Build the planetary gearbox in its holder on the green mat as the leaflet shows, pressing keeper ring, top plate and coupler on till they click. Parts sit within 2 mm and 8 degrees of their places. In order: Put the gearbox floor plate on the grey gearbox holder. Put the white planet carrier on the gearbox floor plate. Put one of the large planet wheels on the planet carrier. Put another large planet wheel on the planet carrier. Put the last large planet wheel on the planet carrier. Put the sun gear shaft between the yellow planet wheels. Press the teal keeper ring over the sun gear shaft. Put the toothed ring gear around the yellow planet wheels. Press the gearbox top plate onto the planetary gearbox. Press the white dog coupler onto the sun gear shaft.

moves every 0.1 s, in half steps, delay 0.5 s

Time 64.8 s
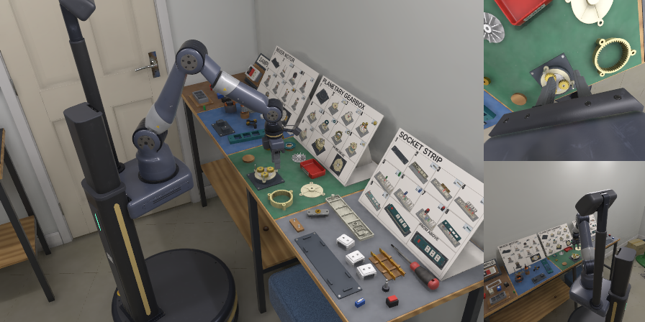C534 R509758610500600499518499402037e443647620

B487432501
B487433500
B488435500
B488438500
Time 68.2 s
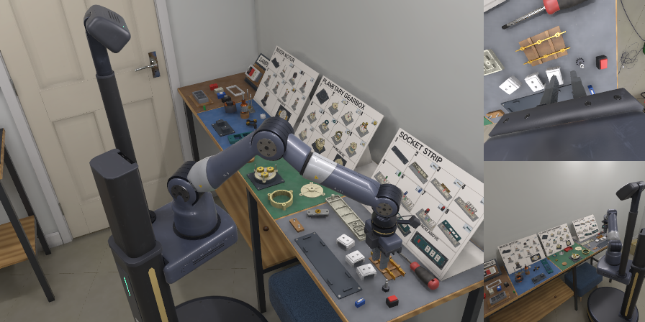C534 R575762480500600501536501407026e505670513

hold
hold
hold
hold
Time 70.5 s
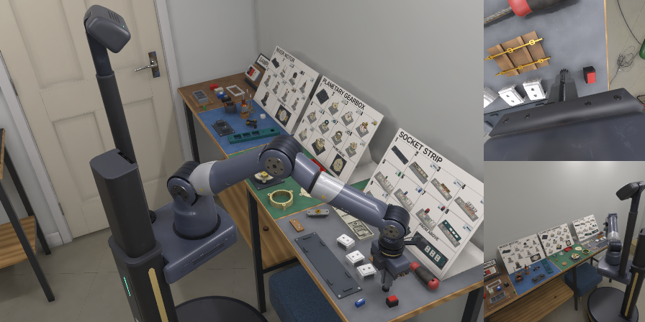C534 R578773473500600499537500407006e509679508

R498446501
R498432501
R498440501
R498462501
R498480501
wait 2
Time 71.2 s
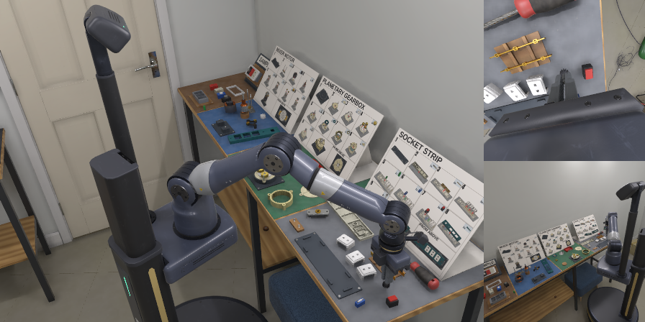C534 R578767473500600499537499407006e507677509

hold
B501502500
B503510500
B506521500
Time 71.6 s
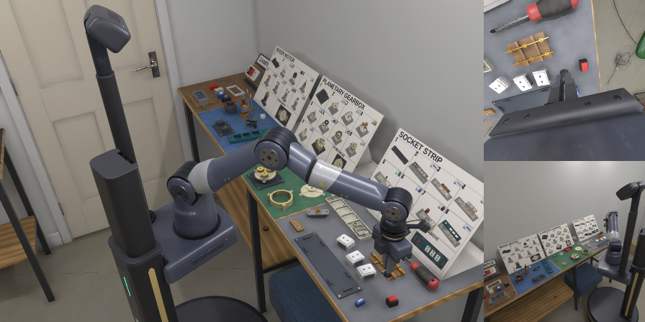C534 R577758473500600499537500407006e506673510

B510532500
B513541500
B516549500
B518556500
B519560500
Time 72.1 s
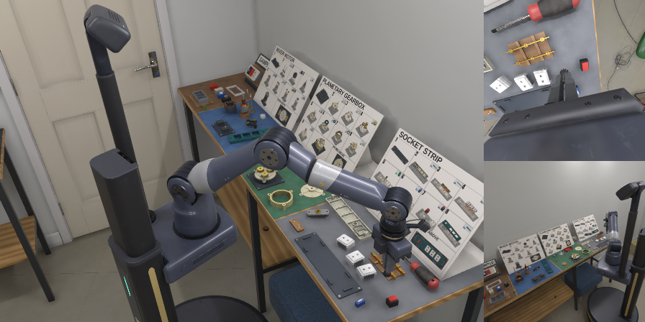C534 R577758474500600500537500407006e505673511

B519562500
B519563499
B519560499
B518557500
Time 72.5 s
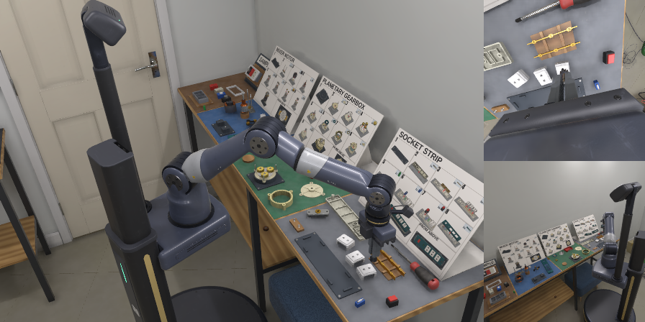C534 R570758491500600500537500407006e498673528

B516552500
B514545500
B511535500
B508525500
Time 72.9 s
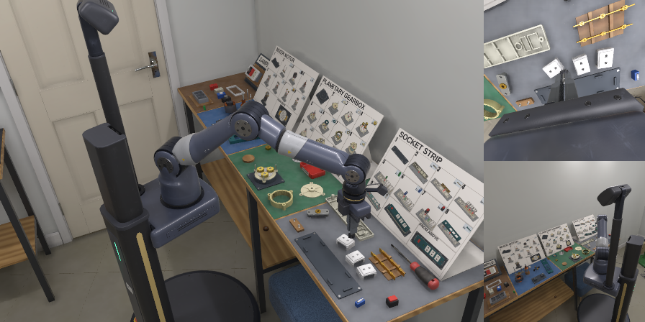C534 R559757517500600499537499407006e487673554

B505515500
hold
hold
hold
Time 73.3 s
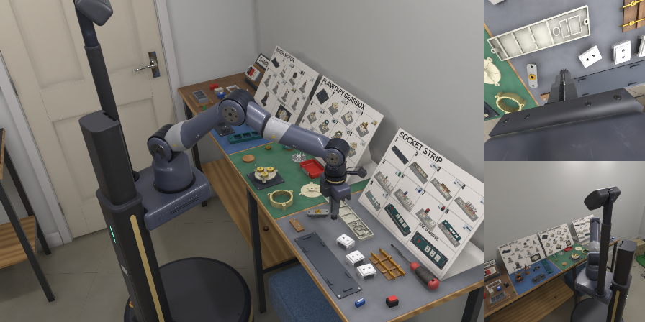C534 R550757539500600499537499407006e478673576

hold
hold
R490498515
R478498530500498500500
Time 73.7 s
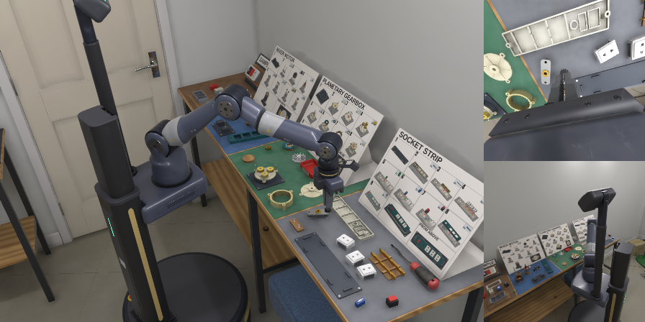C534 R547757546500600499537499407006e475673583

R459496559500496500500
R443496584500494500500
R429496603500494500500
R423496613501494502500
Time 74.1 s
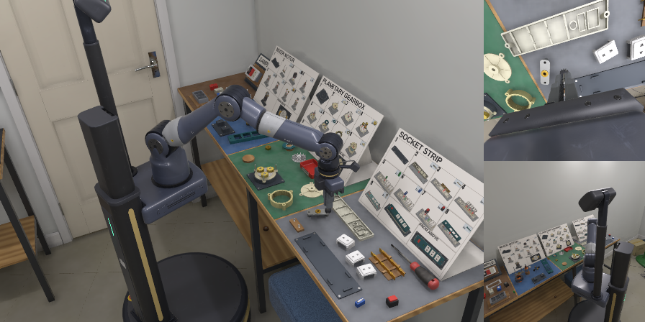C534 R547758546500600499537500407006e475673583

R420496617501492502500
R417498618501492502500
R417498618503494501500
R418498620503492501500
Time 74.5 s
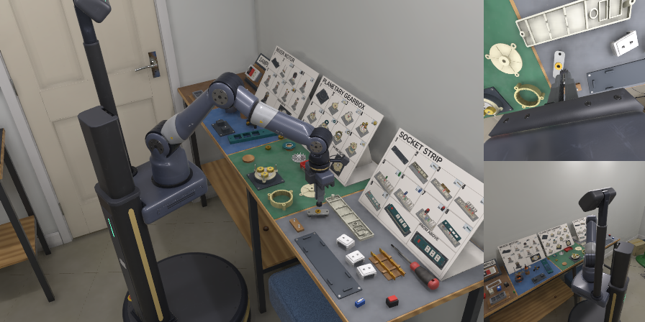C534 R539757558500600499540499408006e469662590

R419498619500492500500
R423498613500492500500
R433498598501494502500
R448500576503496501500
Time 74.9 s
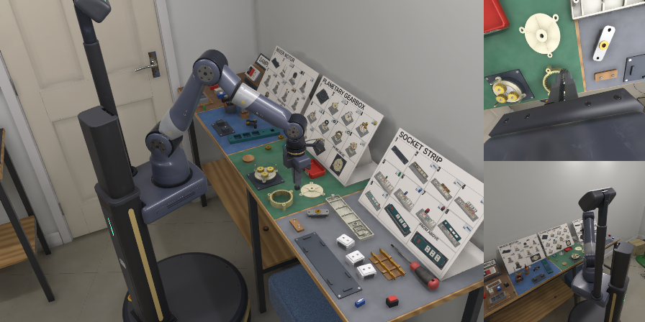C534 R523757583500600499545499410006e457648603

R467508548503498501500
R484514525501498502500
R495510507
R501504502
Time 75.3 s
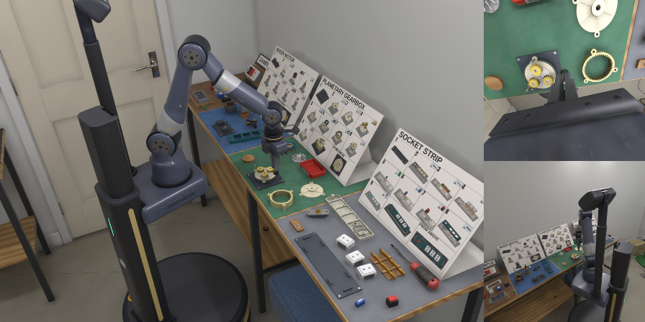C534 R506757608501600499550499413006e445639614

hold
hold
hold
hold
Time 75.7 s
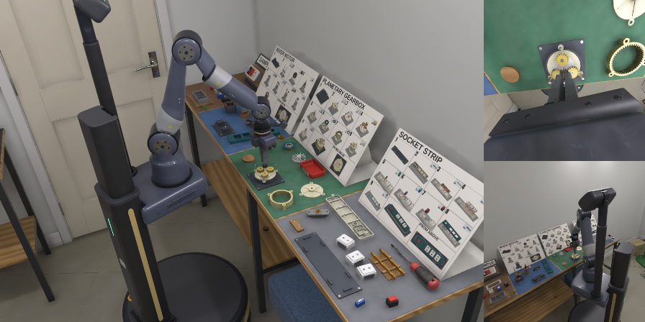C534 R498759620500600500552500414006e441637619

hold
R499508498
R498516496
R498516496500498500500
R499514498
R500518500
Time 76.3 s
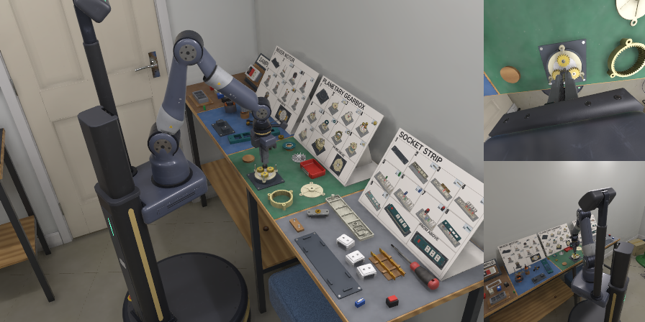C534 R498759620500600500552500415006e441638619

R500520500
R500512500
hold
hold
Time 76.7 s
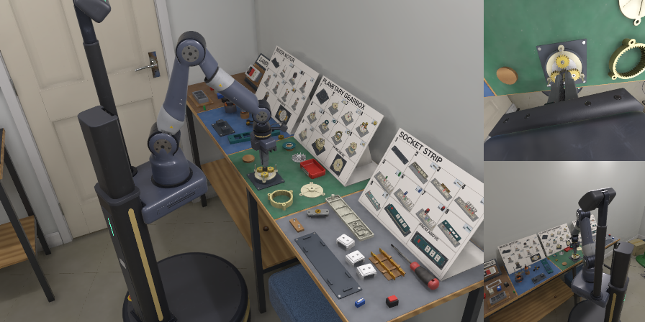C534 R498762620500600500553500415006e443639619

hold
R499502498500500500514
hold
hold
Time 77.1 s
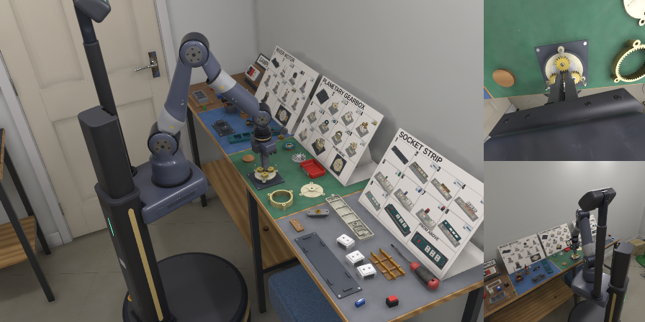C534 R498765620500600500553500415006e446640619

R498500501
hold
hold
hold
R500486500
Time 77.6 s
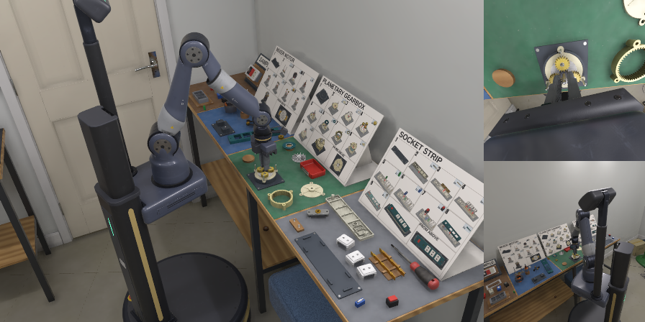C534 R498765620500600500553500415019e446640619

R500472500
R503456505
R506448515500502500540
R515464533500504500540
R526488552500504500540
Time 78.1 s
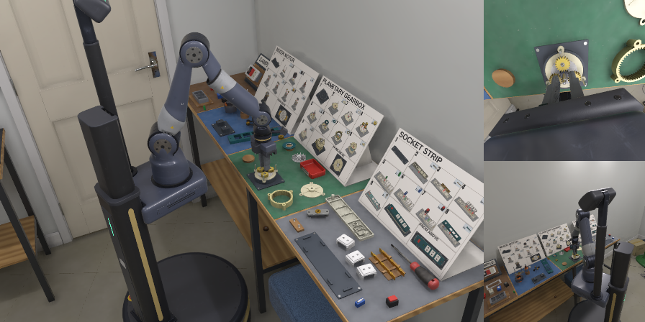C534 R498766620500600500553500415020e446640619

R538512573500506500540
R542522584502508499540
R545528591502508499540
R545528591500508500540
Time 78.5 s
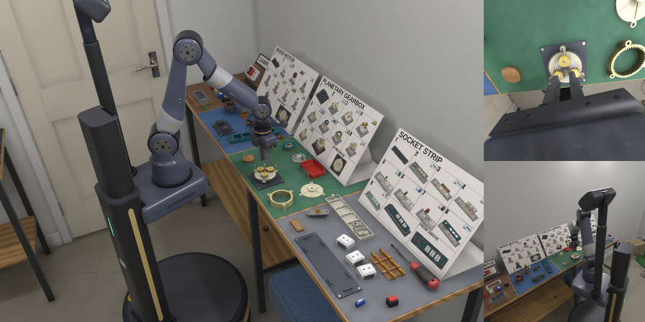C534 R498757622500600500552500415020e440637619

R545528591500508500537
R545526591502508499500
R545526591502508499500
R543526586502508499500
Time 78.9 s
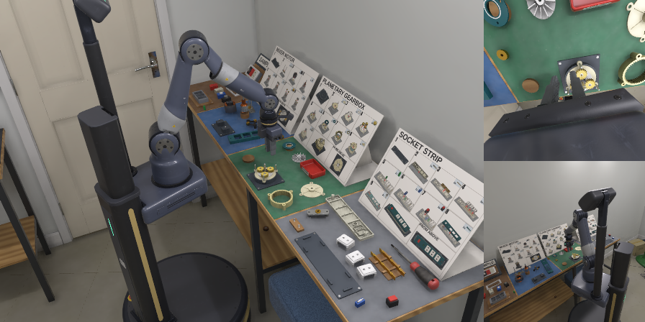C534 R506758636500600499548499412028e446640625

R537522576502506499500
R529518557502506499500
R515518533
R507520512
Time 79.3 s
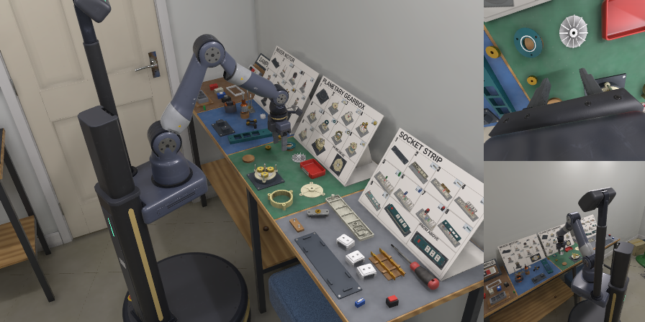C534 R516764656500600499543499410064e457649636

R501512502
hold
hold
hold
